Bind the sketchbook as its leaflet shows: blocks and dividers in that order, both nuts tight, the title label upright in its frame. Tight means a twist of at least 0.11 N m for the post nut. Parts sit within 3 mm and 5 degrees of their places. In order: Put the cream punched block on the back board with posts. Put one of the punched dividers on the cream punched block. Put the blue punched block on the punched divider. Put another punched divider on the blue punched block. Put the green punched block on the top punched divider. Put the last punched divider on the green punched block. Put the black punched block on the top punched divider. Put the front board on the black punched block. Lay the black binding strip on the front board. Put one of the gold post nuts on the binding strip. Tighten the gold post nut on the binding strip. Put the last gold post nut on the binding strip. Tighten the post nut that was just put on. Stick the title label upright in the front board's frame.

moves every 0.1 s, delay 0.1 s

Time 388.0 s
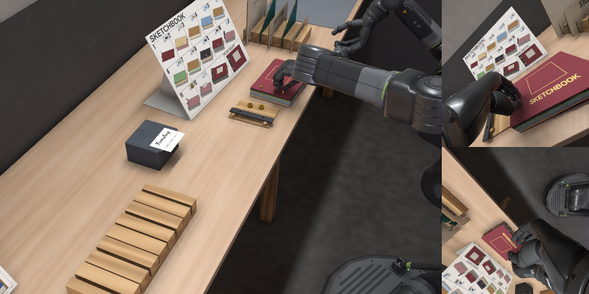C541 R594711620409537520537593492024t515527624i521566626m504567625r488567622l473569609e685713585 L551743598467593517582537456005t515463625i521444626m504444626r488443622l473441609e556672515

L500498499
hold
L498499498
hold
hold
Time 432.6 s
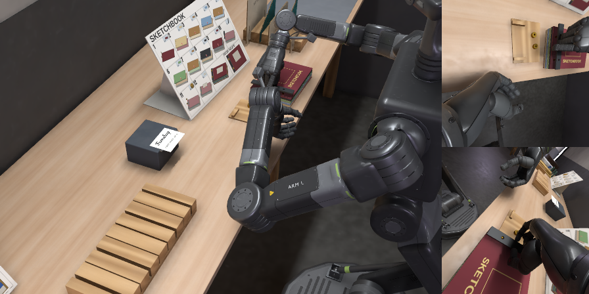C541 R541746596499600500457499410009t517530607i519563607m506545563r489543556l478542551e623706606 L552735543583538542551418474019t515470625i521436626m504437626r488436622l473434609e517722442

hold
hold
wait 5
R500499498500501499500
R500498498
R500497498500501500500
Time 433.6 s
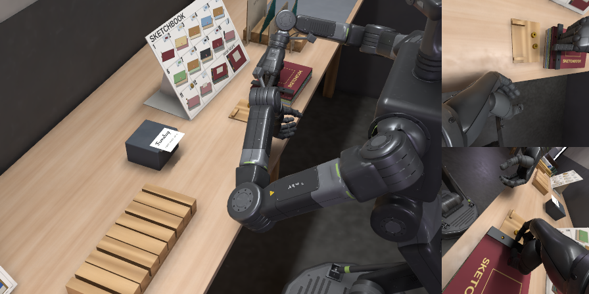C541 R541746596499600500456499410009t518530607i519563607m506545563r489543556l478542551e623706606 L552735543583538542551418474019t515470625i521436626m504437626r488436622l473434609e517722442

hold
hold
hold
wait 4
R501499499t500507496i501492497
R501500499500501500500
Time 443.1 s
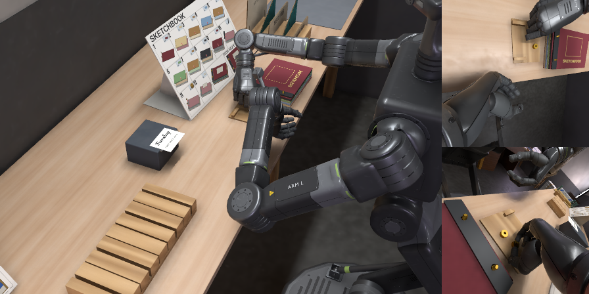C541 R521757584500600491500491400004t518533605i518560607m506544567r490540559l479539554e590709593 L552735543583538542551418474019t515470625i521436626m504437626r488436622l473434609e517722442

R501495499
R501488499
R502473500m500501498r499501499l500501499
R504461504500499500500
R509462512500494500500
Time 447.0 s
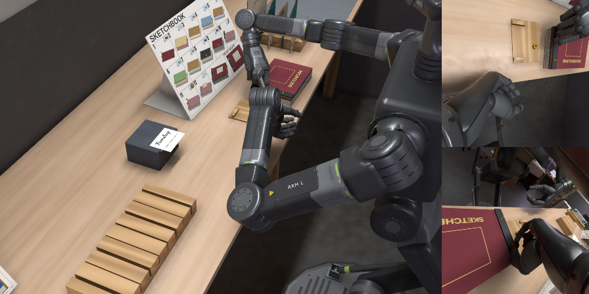C541 R531747601502600491528491404004t517533606i519560608m506545563r490543556l478542551e589696597 L552735543583538542551418474019t515470625i521436626m504437626r488436622l473434609e517722442

hold
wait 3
R500500498
R500501498500503500500
R500501499500519500500
R500501500500538500500
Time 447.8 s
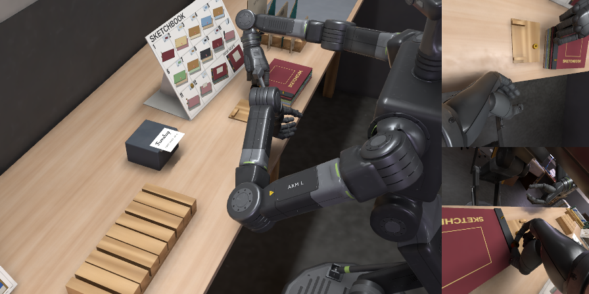C541 R531747600501600491524491403004t516533606i519560608m506545563r490543556l478542551e589697597 L552735543583538542551418474019t515470625i521436626m504437626r488436622l473434609e517722442

R501501500500548500500e556512521
R502501500500550500500
R502501500500550500500
R502500500499550500500t502506497
R502500500500549500500
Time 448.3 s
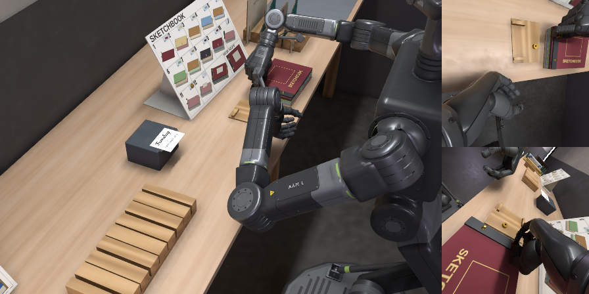C541 R531747601495600494444492418004t516533606i519560608m506545563r490543556l478542551e615702606 L553735543583538542551418474019t515470625i521436626m504437626r488436622l473434609e517722442

R502501500500548500500
R502501499500544501500
R502500499500536501500e525488503
R502500498499522501500
R501500498499510501500t501505498i500493497
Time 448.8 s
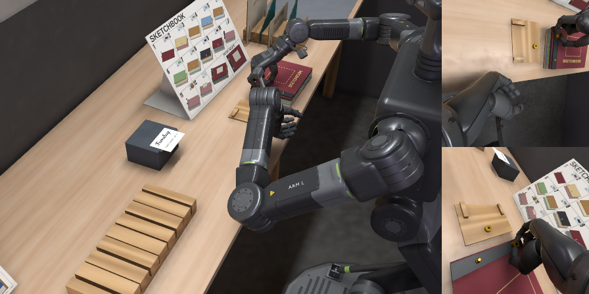C541 R531747602492600499404492473004t517533606i519560608m506545563r490543556l478542551e635698609 L553735543583538542551418474019t515470625i521436626m504437626r488436622l473434609e517722442

R501500498500503500500t500502499i500498499
Rt500499500i500501500
Rt500498500i501501500
Rt500497500i500502500
Rt500497500i500502500
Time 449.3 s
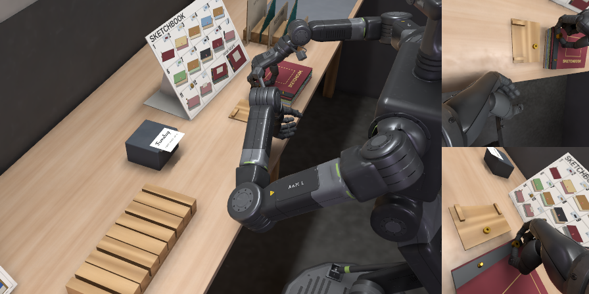C541 R531748602492600499402491482006t517532606i519562608m506545563r490543556l478542551e636697609 L552735543583538542551418474019t515470625i521436626m504437626r488436622l473434609e517722442

Rt500496500i500504500
Rt500498500m500500501
Ri499503500m500499505r500498504l500499501
Rt500500501m500499506r500499504l501498505
R500498499500498500500m500500506r500500505l501497505
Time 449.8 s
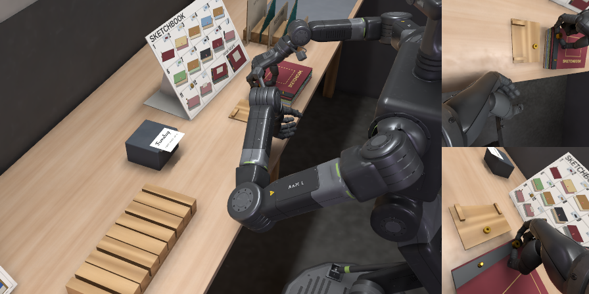C541 R531748602492600499402491482012t517528606i518566608m506544566r490541558l478541551e636697609 L552735543583538542551418474019t515470625i521436626m504437626r488436622l473434609e517722442

R500496499501484499500m500500506r500499505l501498505
R499493499501470498500m500500505r500499505l500499504
R498491498501460498500m500500504r500499503l500500503
R498492497501452498500r500500502
R498494497501445498500
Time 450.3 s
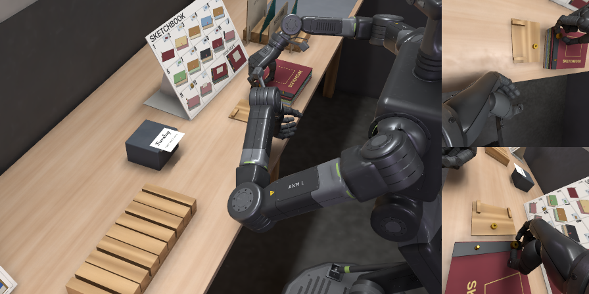C541 R531745602495600497419494441012t517528607i518567608m506544574r490540565l478539559e629698609 L553735543583538542551418474019t515470625i521436626m504437626r488436622l473434609e517722442

R499497497502442499500
R500499497503442499500e438492486
R501499497504445499500
R501497497504450499500
R501498498503468499500
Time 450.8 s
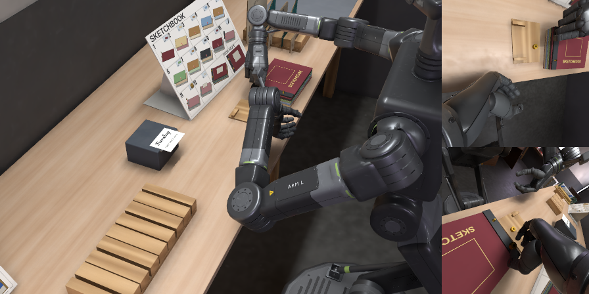C541 R531745601499600498507498400012t517528607i518567608m506544574r490541566l478539559e600698603 L552735543583538542551418474019t515470625i521436626m504437626r488436622l473434609e517722442

R501499500502486499500
hold
R501500499501498499500
hold
hold
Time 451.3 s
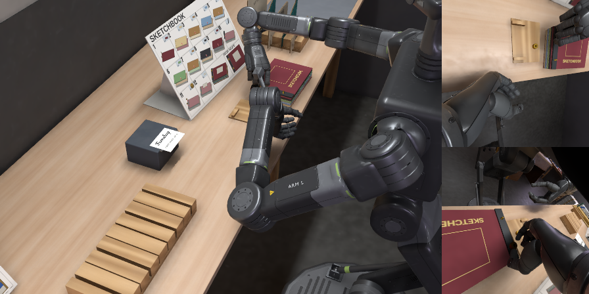C541 R531745601500600500528500404012t517528607i518567608m506544574r490541566l478539559e592696599 L553735543583538542551418474019t515470625i521436626m504437626r488436622l473434609e517722442

hold
hold
R502504499500501501500t501500500i500499500
R503509499t501503499i500497499m500500499
R503507499t500502500i500497500m500499500
Rt500504500i500495500m500500501
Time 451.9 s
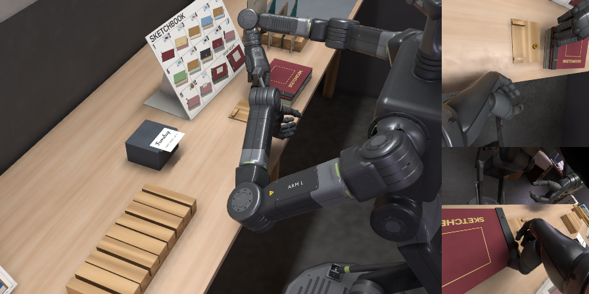C541 R531747601500600500527500404011t517529606i518566608m506544574r490541566l478539559e593697599 L552735543583538542551418474019t515470625i521436626m504437626r488436622l473434609e517722442

Ri501495500m500500501
Rt500502500i501495500
Rt500497500i501495500
Rt500500499i500498499
Rt501505497i501496497m500500497r500500498l500500499
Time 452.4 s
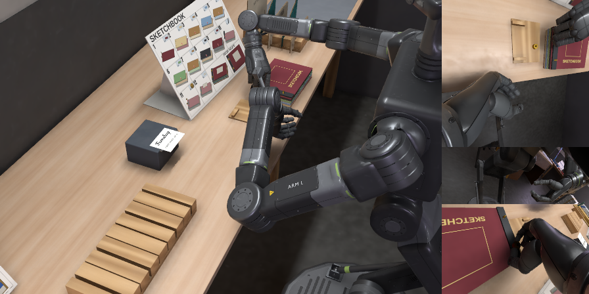C541 R531748601500600500527500404006t517531607i518560609m506543574r490541566l478539559e593697600 L552735543583538542551418474019t515470625i521436626m504437626r488436622l473434609e517722442

Rt501509496i501493495r500500497l501500497
Rt501509496i501492495m500500497
R500498499500503500500t500509497i501491496m500500497r500500497l501501497
R500498499500522500500t500507498i501492497m500500497r500500497
R500499499501542500500t500503499i501495498m500500497l500500498e538507516
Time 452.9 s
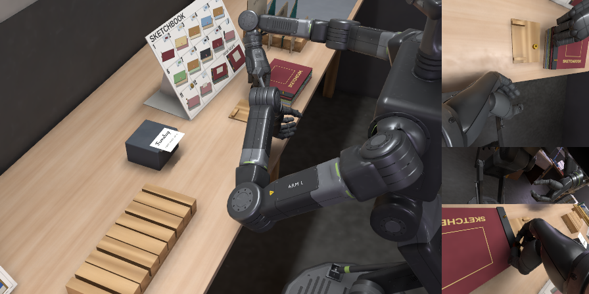C541 R532748601500600500526500403003t518533606i518559607m506543571r490540562l479539556e593697600 L552735543583538542551418474019t515470625i521436626m504437626r488436622l473434609e517722442

R501499500500552500500i501496499m500500497r500500497l500500498
R501498500500555501500i501495498m500500497l500500498
R501499501500555501500t500504497i501494497m500500497r500501497l500501498
R501499501500554500500t500505497i501493496m500500497l500501498e550495510
R502499500499551500500t500506497i501492496
